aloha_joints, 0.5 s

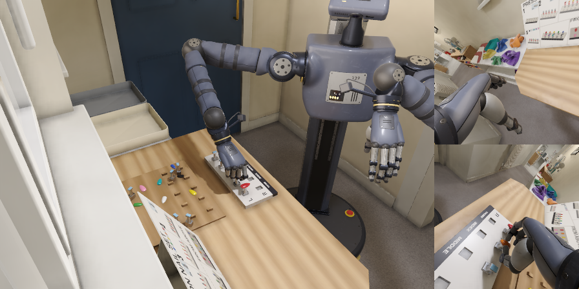R joints 21 99 -44 123 103 -32 -28, 392 -346 51, 0 0 -100, 71 71 0, 4, tips 18 33 107, 19 59 108, 7 45 65, -10 42 58, -22 41 53. L joints 82 15 -55 105 49 -115 66, 527 24 276, 0 0 -100, -100 0 0, 96, tips 15 12 123, 21 -106 124, 4 -106 125, -13 -107 122, -28 -104 102. Torso joints 629. Base. Camera 1306 -228 873, -79 -16 -59, -18 98 -2
[1.436, 0.262, -0.954, 1.827, 0.859, -2.011, 1.155, 1.00, 0.015, 0.012, 0.123, 0.021, -0.106, 0.124, 0.004, -0.106, 0.125, -0.013, -0.107, 0.122, -0.028, -0.104, 0.102, 0.375, 1.721, -0.765, 2.146, 1.793, -0.564, -0.491, 0.04, 0.018, 0.033, 0.107, 0.019, 0.059, 0.108, 0.007, 0.045, 0.065, -0.010, 0.042, 0.058, -0.022, 0.041, 0.053, 0.629, 0.000, 0.000, 0.000]

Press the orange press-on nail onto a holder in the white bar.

[1.436, 0.262, -0.954, 1.827, 0.859, -2.011, 1.156, 1.00, 0.015, 0.012, 0.123, 0.021, -0.106, 0.124, 0.004, -0.106, 0.125, -0.013, -0.107, 0.122, -0.028, -0.104, 0.102, 0.376, 1.722, -0.764, 2.146, 1.795, -0.566, -0.490, 0.11, 0.018, 0.028, 0.107, 0.018, 0.064, 0.108, 0.007, 0.044, 0.066, -0.010, 0.042, 0.059, -0.022, 0.041, 0.054, 0.629, 0.000, 0.000, 0.000]
